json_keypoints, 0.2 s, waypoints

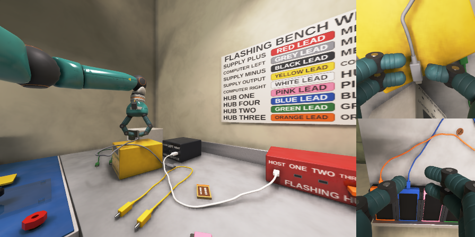R 334 -440 231, 0 0 -100, 26 96 0, 22, tips 0 -20 146, 12 19 147, -12 19 146. L 576 378 113, -12 -7 -99, -49 87 0, 20, tips 0 19 129, 12 -18 130, -12 -18 130. Base. Head 22 0. Camera 183 34 190, 93 37 0, 37 -93 0
{"right": {"points": [333.3, -440.0, 351.4, 328.0, -460.2, 231.4, 339.0, -420.1, 231.3], "thumb": [0.0, -19.9, 145.9], "index": [11.5, 18.8, 146.8], "middle": [-11.5, 18.8, 146.5]}, "left": {"points": [590.6, 386.5, 232.0, 566.4, 395.6, 113.1, 585.8, 360.7, 113.2], "thumb": [0.0, 18.9, 129.1], "index": [11.5, -18.2, 130.4], "middle": [-11.5, -18.2, 130.4]}, "base": [0.0, 0.0, 0.000], "head": [0.383, 0.000]}

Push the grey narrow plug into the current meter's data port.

{"right": {"points": [333.4, -440.0, 351.3, 328.0, -460.3, 231.4, 339.0, -420.1, 231.3], "index": [11.5, 19.4, 147.0], "middle": [-11.5, 19.7, 146.5]}, "left": {"points": [594.2, 390.5, 228.0, 569.3, 397.3, 109.1, 591.5, 364.5, 109.2], "thumb": [0.0, 19.0, 129.1], "index": [11.5, -17.7, 130.5], "middle": [-11.5, -17.7, 130.4]}, "base": [-0.1, 0.0, 0.000], "head": [0.381, 0.000]}
